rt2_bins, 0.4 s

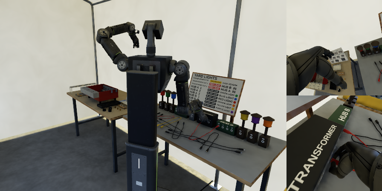R 468 -357 859, 50 7 -86, -45 -83 -33, 2, tips 13 28 90, 16 48 92, 5 37 53, -9 36 47, -18 35 43. L 479 306 1501, 0 0 -100, -100 0 0, 81, tips 13 10 103, 18 -89 104, 3 -90 105, -11 -90 102, -24 -88 86. Base. Camera -1211 -461 1570, 89 37 -28, 38 -92 0

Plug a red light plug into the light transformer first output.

0 131 127 128 128 128 128 255 128 128 128 128 128 128 128 128 128 128 128 128 128 128 128 128 128 128 128 128 128 0 128 128 128 128 128 128 128 128 128 128 128 128 128 128 128 128 128 128
